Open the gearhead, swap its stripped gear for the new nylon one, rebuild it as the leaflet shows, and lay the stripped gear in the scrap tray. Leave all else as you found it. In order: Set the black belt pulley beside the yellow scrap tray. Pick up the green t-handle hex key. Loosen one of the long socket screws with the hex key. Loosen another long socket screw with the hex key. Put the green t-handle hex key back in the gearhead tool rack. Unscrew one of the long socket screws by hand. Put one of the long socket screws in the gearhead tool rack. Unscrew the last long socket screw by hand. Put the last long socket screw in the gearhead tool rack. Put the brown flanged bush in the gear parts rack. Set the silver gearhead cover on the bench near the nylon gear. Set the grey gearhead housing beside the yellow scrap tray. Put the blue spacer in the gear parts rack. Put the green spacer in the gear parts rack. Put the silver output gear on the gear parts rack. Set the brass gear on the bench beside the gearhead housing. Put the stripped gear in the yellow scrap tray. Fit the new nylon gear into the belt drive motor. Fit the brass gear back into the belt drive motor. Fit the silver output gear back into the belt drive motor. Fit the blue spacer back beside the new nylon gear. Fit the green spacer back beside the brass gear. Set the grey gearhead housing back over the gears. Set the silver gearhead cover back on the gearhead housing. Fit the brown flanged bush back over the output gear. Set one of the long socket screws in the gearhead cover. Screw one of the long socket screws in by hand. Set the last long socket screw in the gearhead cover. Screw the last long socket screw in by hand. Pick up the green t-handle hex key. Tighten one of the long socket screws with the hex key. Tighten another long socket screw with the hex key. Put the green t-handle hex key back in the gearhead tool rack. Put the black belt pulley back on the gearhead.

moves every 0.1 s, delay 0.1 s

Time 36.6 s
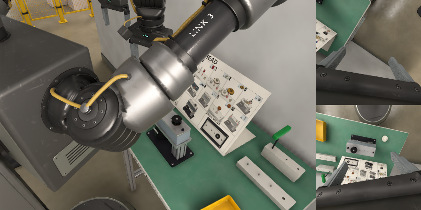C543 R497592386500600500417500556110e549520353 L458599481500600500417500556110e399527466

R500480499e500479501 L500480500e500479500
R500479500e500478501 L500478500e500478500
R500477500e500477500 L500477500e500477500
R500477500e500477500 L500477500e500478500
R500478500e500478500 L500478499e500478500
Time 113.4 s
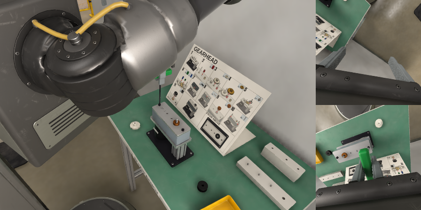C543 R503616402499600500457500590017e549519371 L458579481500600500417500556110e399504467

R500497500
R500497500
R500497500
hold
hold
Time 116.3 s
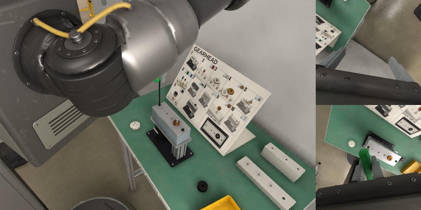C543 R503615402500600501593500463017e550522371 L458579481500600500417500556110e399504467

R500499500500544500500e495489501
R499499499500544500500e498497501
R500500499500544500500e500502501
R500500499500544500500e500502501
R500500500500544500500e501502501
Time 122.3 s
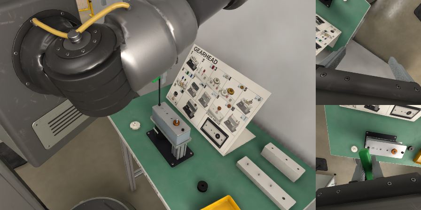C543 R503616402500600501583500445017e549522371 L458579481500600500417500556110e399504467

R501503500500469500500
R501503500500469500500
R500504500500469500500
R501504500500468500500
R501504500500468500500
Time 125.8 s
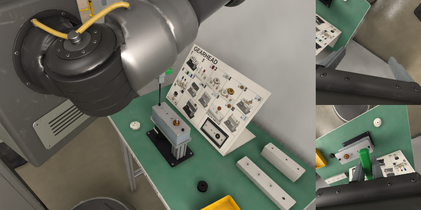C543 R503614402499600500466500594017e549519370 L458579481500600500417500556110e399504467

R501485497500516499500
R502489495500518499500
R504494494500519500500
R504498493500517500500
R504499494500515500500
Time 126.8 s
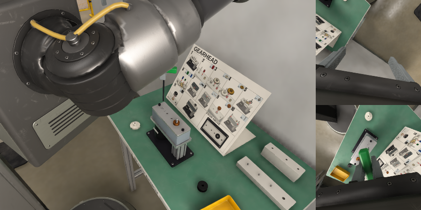C543 R506607397500600500523500597017e553516364 L458579481500600500417500556110e399504467

R505500492500520500500
R505500492500520500500
R504499492500520500500
R505499492500519500500
R505500492500520500500
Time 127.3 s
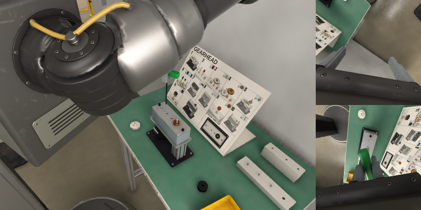C543 R509607393500600500555500583017e555515361 L458579481500600500417500556110e399504467

R505500492500520500500
R505500492500520500500
R505500492500520500500
R505500491500520500500
R505500491500520500500
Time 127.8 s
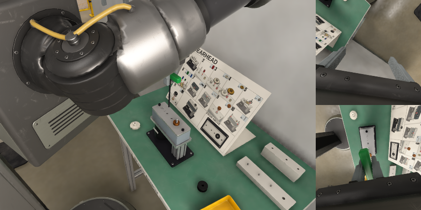C543 R511607389500600500580500560017e558516357 L458579481500600500417500556110e399504467

R506500492500519500500e503497492
R506499493499520500500e502496492
R505499491500520500500
R505500490500520500500
R505500491500520500500
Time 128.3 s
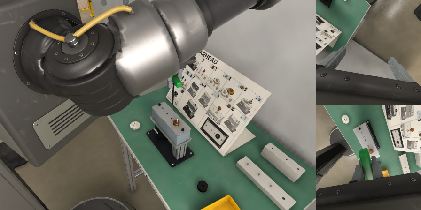C543 R514607385500600500596500529017e560516352 L458579481500600500417500556110e399505467

R505501493499520500500
R505501492500520500500
R505500492500520500500
R505500492500520500500
R505500492500519500500
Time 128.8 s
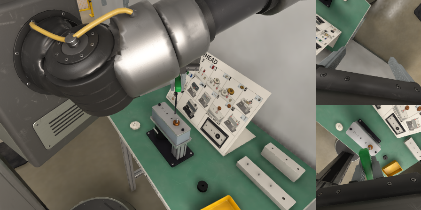C543 R517608380500600500600500494017e562516347 L458579481500600500417500556110e399504467

R505500492500520500500e502497492
R505499492500520500500
R505499492500520500500
R504499492500520499500
R504499492500520499500
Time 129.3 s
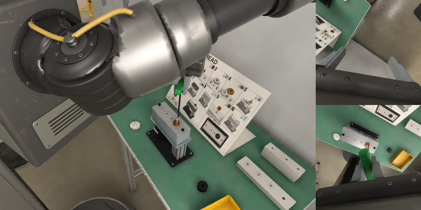C543 R519608376500600500592500460017e564516342 L458579481500600500417500556110e399504467

R505499492500519500500
R504500492500519500500
R504500493500518500500
R504500494500516500500
R504500495499516500500
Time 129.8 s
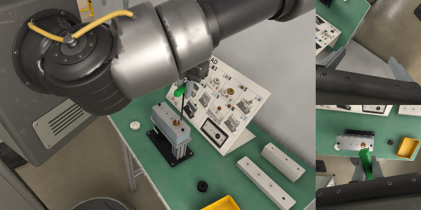C543 R521608373500600500573500432017e566516338 L458579481500600500417500556110e399504467

R504503495499517500500
R504509495500514500500
R503514497500510500500e503509498
R501516498500505500500e502509502
R500513500500503500500e501508504
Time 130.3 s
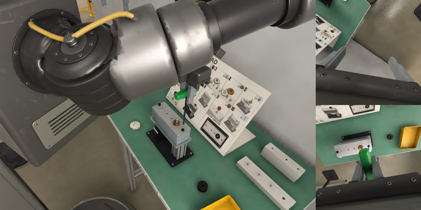C543 R523611370500600500555500416017e567519336 L458579481500600500417500556110e399504467

R500508500e502506502
Re501503501
hold
hold
hold
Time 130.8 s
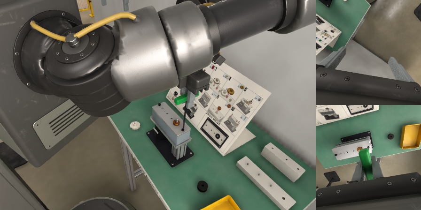C543 R523615370500600500552500415017e567521337 L458579481500600500417500556110e399504466

R499501500
R498502499
hold
hold
hold
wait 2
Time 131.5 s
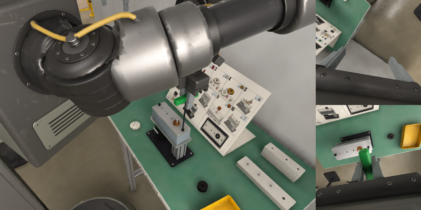C543 R523615370500600500553500415017e567522338 L458579481500600500417500556110e399505466

hold
hold
hold
hold
R500499500
hold
hold
hold
R499499500
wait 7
R500500500
R500501500
hold
R500501500
R500501500
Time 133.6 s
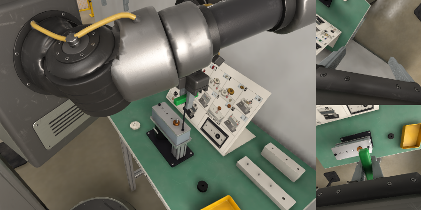C543 R523615370500600500553500415017e567522338 L458579481500600500417500556110e399505466

hold
R500501500
R500502500
hold
R500501499
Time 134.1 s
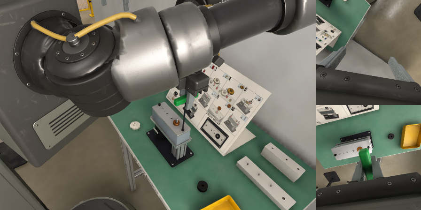C543 R523616370500600500553500415017e567522338 L458579481500600500417500556110e399505466

R500501500
R499501500
R499501500
hold
R500501500
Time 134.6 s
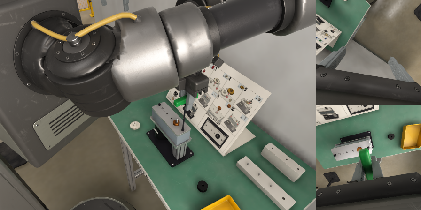C543 R523617370500600500553500415017e567523338 L458579481500600500417500556110e399505466

R500501499
R500501499
R499501499
R499502500
hold
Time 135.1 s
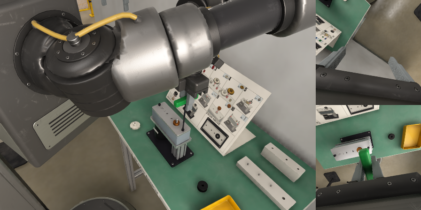C543 R523617370500600500552500415017e568523338 L458579481500600500417500556110e399505466

R500500500500500500500
hold
hold
hold
hold
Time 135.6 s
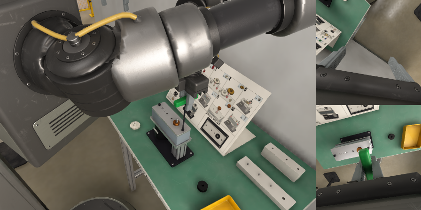C543 R523617370500600500553500415017e567523338 L458579481500600500417500556110e399505466

hold
hold
R500501500
hold
hold
R500502500
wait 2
R501501500
hold
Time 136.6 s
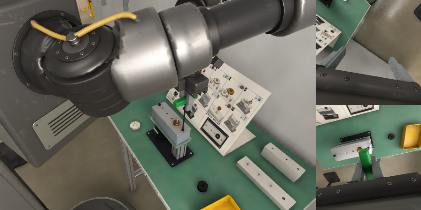C543 R523617370501600500553499415017e567523338 L458579481500600500417500556110e399505466

R500501500
hold
R499502500
hold
hold
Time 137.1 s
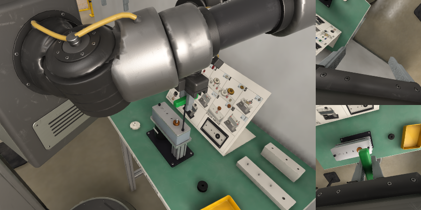C543 R523617370501600500552499415017e567523338 L458579481500600500417500556110e399505466

R499501499
hold
hold
R500501500
hold
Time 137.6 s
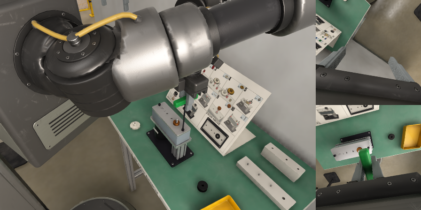C543 R523617370501600500552500415017e567523339 L458579481500600500417500556110e399505466

R500502500
hold
R500501499
hold
hold
R500502500
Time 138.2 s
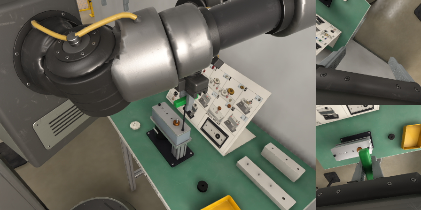C543 R523617370501600500553500415017e568524338 L458579481500600500417500556110e399505466

hold
R500501500
hold
hold
R500502500
R499502501
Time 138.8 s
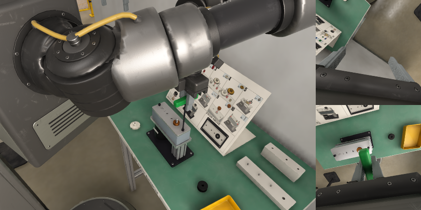C543 R523617370501600500553500415017e568524338 L458579481500600500417500556110e399505466

hold
R500501500
hold
hold
hold
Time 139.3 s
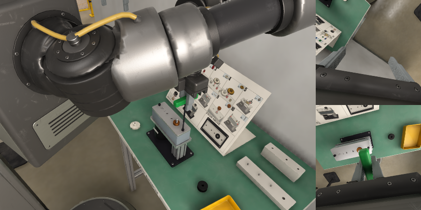C543 R523617370501600500553499415017e567524338 L458579481500600500417500556110e399505466

R500502500
hold
R500501500
hold
hold
R501499500
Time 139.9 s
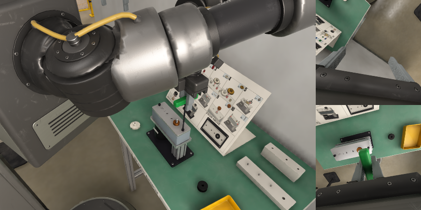C543 R523617370501600500553499415017e567524338 L458579481500600500417500556110e399505466

R499498500500500499500
R499497500e497493504
R498497499501500498500e496491505
R499498499e498493502
hold
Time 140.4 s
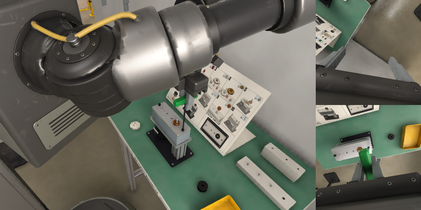C543 R523616370502600500552499415017e567522339 L458579481500600500417500556110e399505466

hold
hold
hold
hold
hold
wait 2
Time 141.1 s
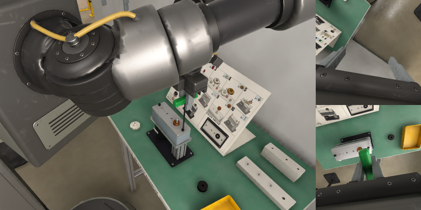C543 R522616370502600501552499415017e566521340 L458579481500600500417500556110e399504467

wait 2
R500501500
hold
R500502500
R500502500
R500502500
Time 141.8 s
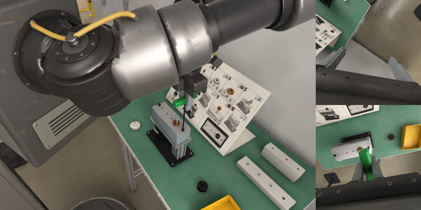C543 R522617370502600501552499415017e567521340 L458579481500600500417500556110e399504467

R500502500
R500502500
R500500500
hold
hold
hold
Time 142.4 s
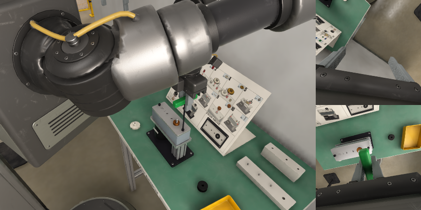C543 R522617370502600501552499415017e567522340 L458579481500600500417500556110e399504467

hold
hold
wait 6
R500501500
R500502500
R500502500500498500500
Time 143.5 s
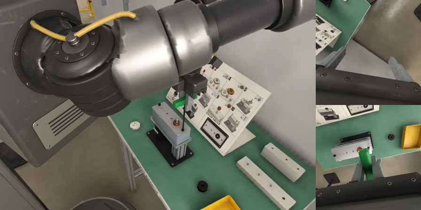C543 R522617370502600501552499415017e567522340 L458579481500600500417500556110e399504467

R500502500500495500500
R500501500500492500500
R500501500500491500500
R500502500500491500500
R500502500500491500500
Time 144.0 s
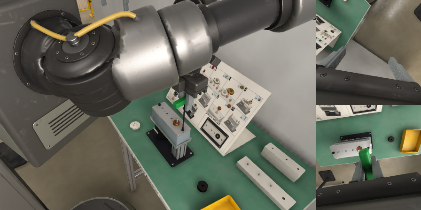C543 R522617370502600501561499421017e567522340 L458579481500600500417500556110e399504467

R500501500500491500500
R501501500500491501500
R500500500500500500500
hold
hold
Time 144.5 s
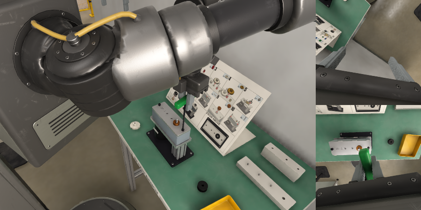C543 R522617370502600501567499426017e567523340 L458579481500600500417500556110e399504467

hold
hold
hold
hold
R500501500
hold
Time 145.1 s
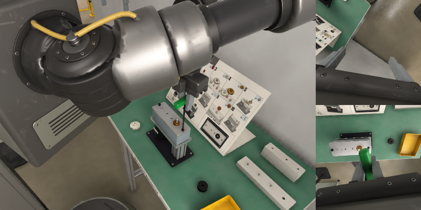C543 R522617370502600501567499425017e567522340 L458579481500600500417500556110e399504467

R500502500
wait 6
R500501500
hold
R500502500
R500503500
hold
hold
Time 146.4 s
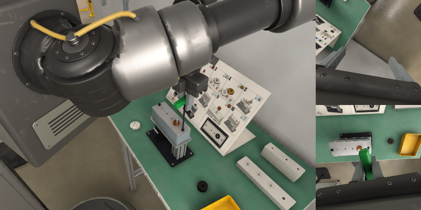C543 R522617370503600501567499425017e567522340 L458579481500600500417500556110e399504467

R500503500500495500500
R501503500500489501500
R501503500500483501500
R500503500500481500500
R500503500500481500500
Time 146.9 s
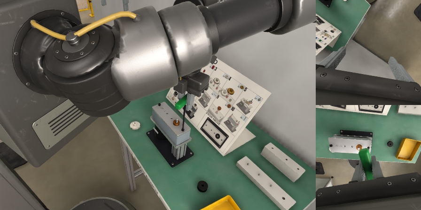C543 R522617370502600501578499437017e567523340 L458579481500600500417500556110e399504467

R500503500500481500500
R500503500500481500500
R500504499501481500500
R500504499501481500500
R501503501500481501500
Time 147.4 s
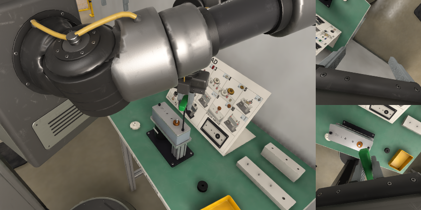C543 R522617370502600502593498465017e567524339 L458579481500600500417500556110e399504467

R501503500500481501500
R501503500500481501500
R500503501500481500500
R500503500500481500500
R500503499501481500500
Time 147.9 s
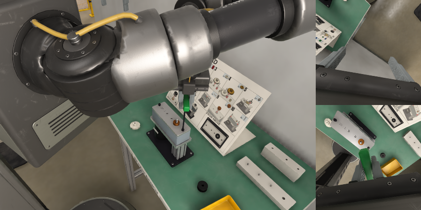C543 R522617370501600501600499496017e568525338 L458579481500600500417500556110e399504467

R500503499501481500500
R499504500500481500500
R499503500500482500500
R500503500500482501500
R500503500500481501500
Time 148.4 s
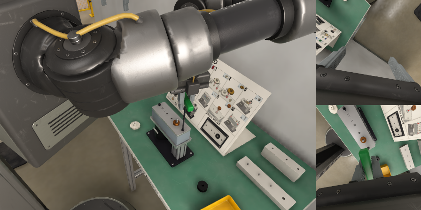C543 R522617370501600502596498527017e568526338 L458579481500600500417500556110e399504467

R500504500500481501500
R500503500500481501500
R500503500500481501500
R500503500500481501500
R500504500500481501500
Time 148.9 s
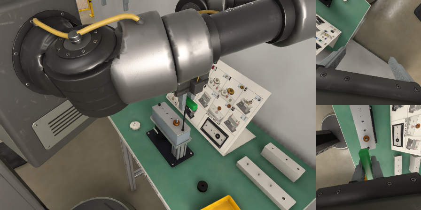C543 R522617370500600502582499557017e569528336 L458579481500600500417500556110e399504467

R500503500500481501500
R499503500500481500500
R499503500500481500500
R501504500500481501500
R501503499500481501500
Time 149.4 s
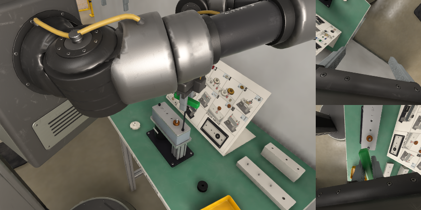C543 R522617370500600501560499580017e569529336 L458579481500600500417500556110e399504467

R501503500500481501500
R500504499500481500500
R500503499500482500500
R500503500500482500500
R501504501499481501500
